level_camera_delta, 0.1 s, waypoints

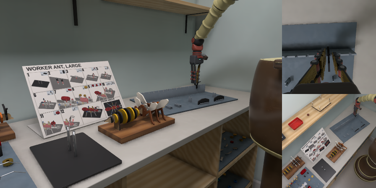R 392 236 1449, 0 100 0, 85 0 53, 20. Base. Camera 338, 0 23 97, 100 0 0

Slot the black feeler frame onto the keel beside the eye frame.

R500502500500500500500 B500500500
